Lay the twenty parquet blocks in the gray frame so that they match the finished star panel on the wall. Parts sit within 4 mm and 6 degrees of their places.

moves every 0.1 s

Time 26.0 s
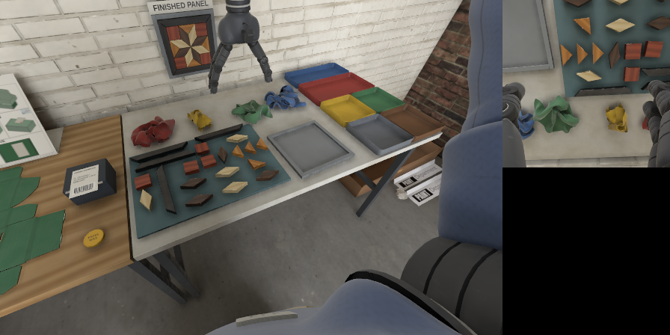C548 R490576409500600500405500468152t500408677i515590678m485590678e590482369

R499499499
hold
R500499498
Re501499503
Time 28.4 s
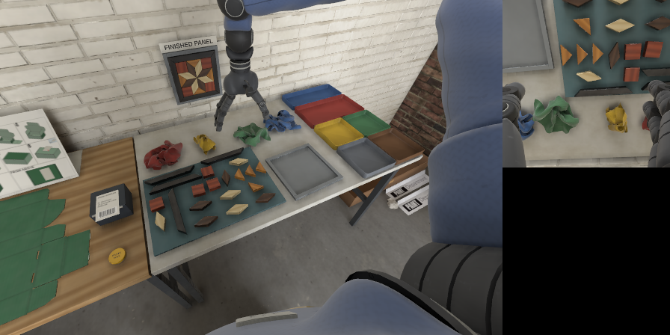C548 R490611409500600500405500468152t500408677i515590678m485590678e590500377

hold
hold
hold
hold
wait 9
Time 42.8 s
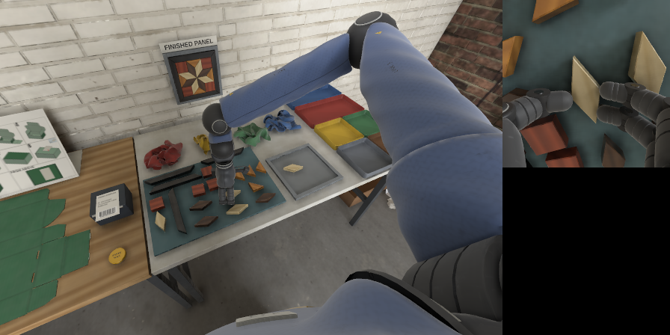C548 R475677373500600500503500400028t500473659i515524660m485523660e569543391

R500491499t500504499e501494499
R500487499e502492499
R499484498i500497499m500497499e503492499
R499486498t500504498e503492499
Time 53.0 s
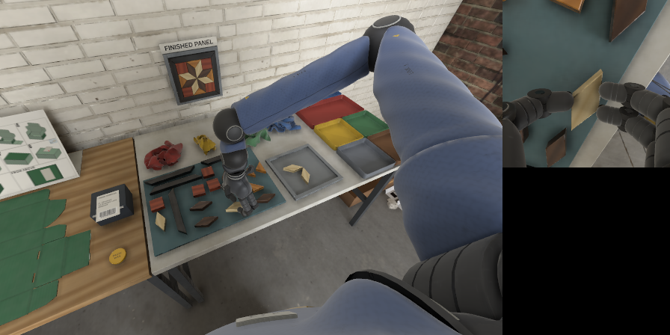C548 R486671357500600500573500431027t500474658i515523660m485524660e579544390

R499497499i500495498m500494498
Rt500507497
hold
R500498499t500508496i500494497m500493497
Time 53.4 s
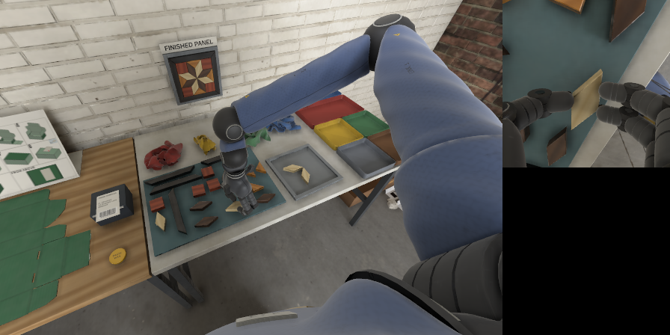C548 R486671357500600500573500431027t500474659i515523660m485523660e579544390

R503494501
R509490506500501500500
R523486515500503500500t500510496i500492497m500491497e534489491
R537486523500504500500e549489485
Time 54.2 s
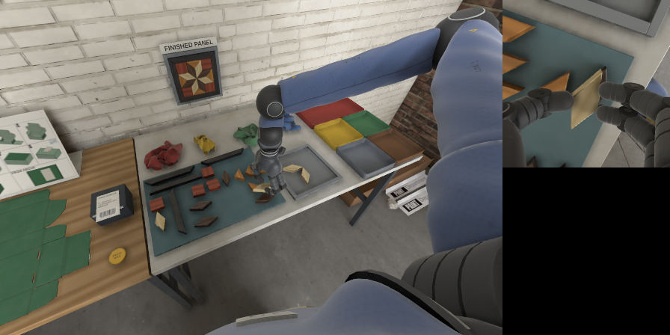C548 R515665377499600499565500424026t500474659i515523660m485523661e612538379

R550497534500506499500e548501474
R552497536501506499500e548501472
R552498534501506499500t500514493i500490496m500489495e542503473
R551498532500506499500e536503475
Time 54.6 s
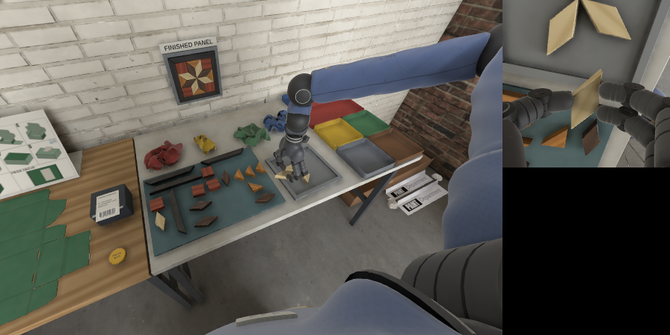C548 R537664393500600499557499418026t500474659i515523660m485523661e632539367

R549499532501506500500t500515492i500489495m500488494e531503476
R549500533501506500500
R549502531501506499500
R547504528501506499500t500516491i500488495m500487494
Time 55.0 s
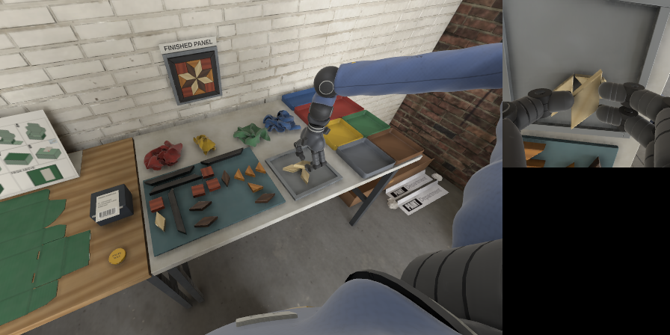C548 R559665407499600499549500413026t500474660i515523660m485523661e645540357

R538508522501505499500e512505489
R528511516501503499500
R515510509
R506509503501501499500
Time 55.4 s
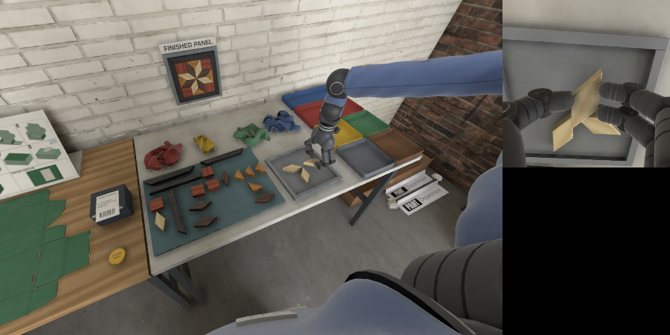C548 R570671414500600499546499411026t500474660i515523660m485523661e649543353

R501505500
hold
R500499498
hold
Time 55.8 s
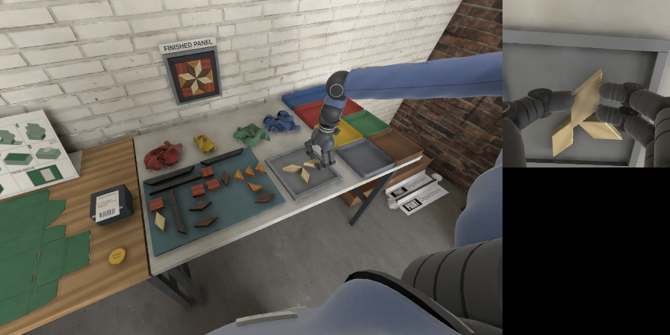C548 R570672414500600500546500411026t500474660i515523660m485523661e649543353

R499499498
hold
hold
hold
R499505498
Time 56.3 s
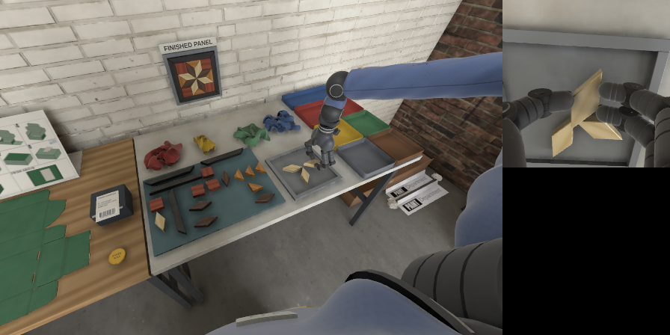C548 R570672414500600500546500411026t500474660i515523660m485523661e649543353

R499511498
R499511498
R499508499
R499505499
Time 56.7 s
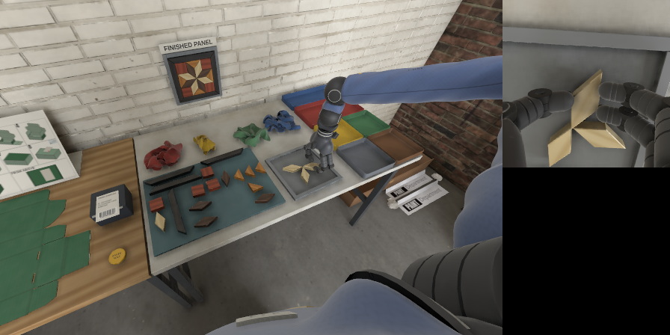C548 R570677414500600500546500411026t500474660i515523660m485523661e648545354

R500503499
hold
R499499499
hold
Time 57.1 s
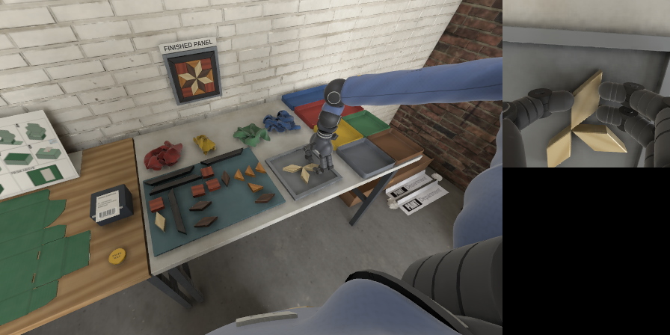C548 R570678414500600500546500411027t500474660i515523661m485523661e647546355

hold
Rt500513493i500491496m500490496
Rt500504498i500497499m500496499
Rt500499500i500501500m500501500
Rt500498500i500502500m500502500
Rt500496500i500504500m500504500
Rt500495500i500505500m500505500
Rt500497500
Rt500499500i500502500m500502500
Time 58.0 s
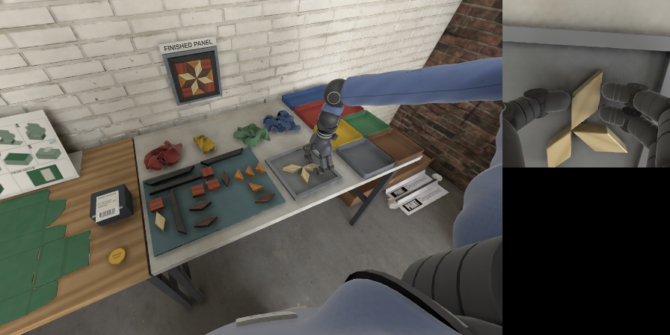C548 R570678414500600500546500411035t500470659i515527661m485528661e647546355

Rt500501500
Rt500501499
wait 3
R499488498
R498478498
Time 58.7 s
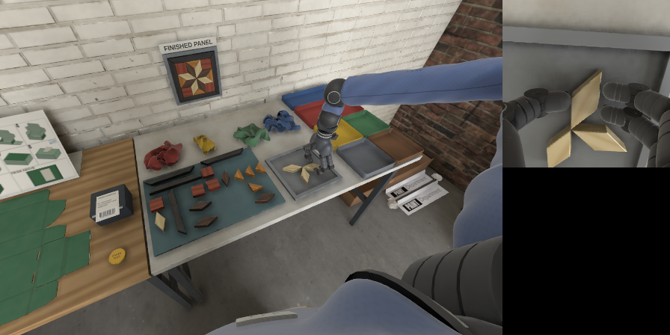C548 R570677413500600500546500411035t500471658i515528661m485528661e648546354

R494471496500502500500e503489497
R487471493500505500500e498489501
R471479487500510500500e491493508
R455489480499515500500e482498517
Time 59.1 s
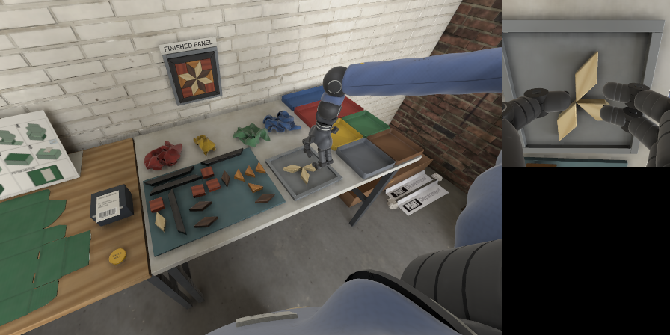C548 R563666411500600501538501408035t500471658i515528661m485528661e647541355

R444495476499518500500e471500525
R439499473500520500500e466500528
R438501472500521500500e463503529
R439500473499521500500e461502529
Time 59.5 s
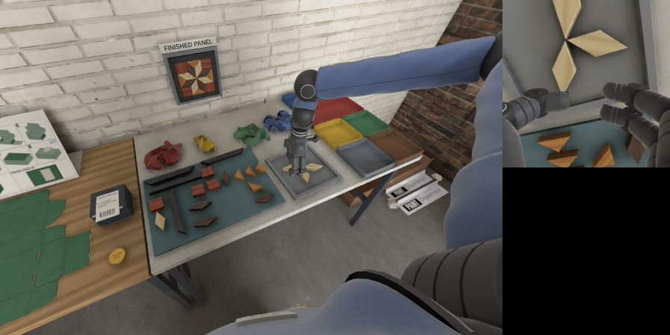C548 R538666400500600501509501400035t500471658i515528661m485528661e632541367

R438500472499521501500e457504528
R437498472500521501500e454505527
R436497471500522500500e450506527
R437496472500522501500e446503525
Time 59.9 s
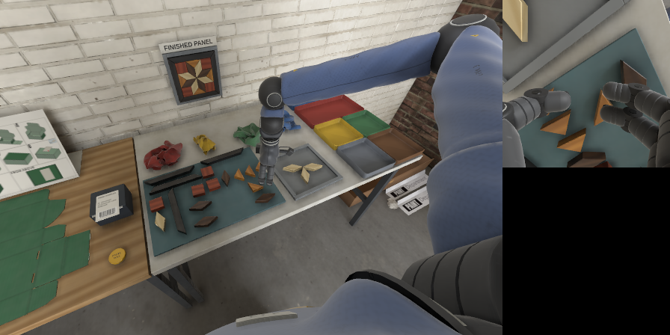C548 R511665388500600501477501403035t500471658i515528661m485528661e610541379

R439497471499521501500
R440497472500521501500
R440499471500521500500e442508518
R438497471500521500500e437506515
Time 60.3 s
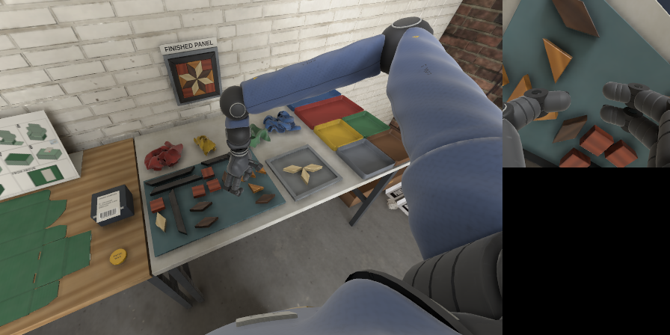C548 R485666375500600500447501415035t500471658i515528661m485528661e584545389

R435498471500521501500e436507512
R435500471500521501500e435512508
R435499472500521501500e435511505
R436499472500521500500e434510502
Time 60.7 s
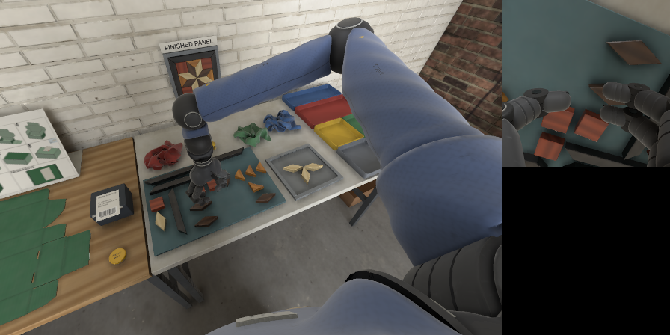C548 R457665363500600500423500436035t500471658i515528661m485528661e554547392

R437498473500521500500
R439500472500521501500e437501494
R443502473500519501500e435477489
R446502476500518501500e438475486
